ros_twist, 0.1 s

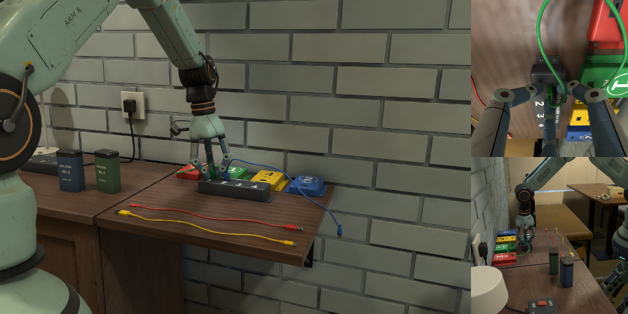R 533 -130 852, -1 -16 -99, 79 -61 8, 20, tips 0 -19 147, 18 11 146, -12 7 145. Base. Camera -418 -411 1159, 94 22 -26, 23 -97 1

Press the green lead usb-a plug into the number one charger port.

twist: {linear: {x: 0.001, y: 0.002, z: 0.028}, angular: {x: 0.00, y: 0.00, z: 0.00}}
gripper: {position: 0.025}
thumb: {thumb_x: 0.000, thumb_y: 0.000, thumb_z: 0.000}
index: {index_x: 0.010, index_y: 0.009, index_z: 0.005}
middle: {middle_x: 0.000, middle_y: 0.000, middle_z: 0.000}
cmd_vel: {linear: {x: 0.000, y: 0.000}, angular: {z: 0.00}}
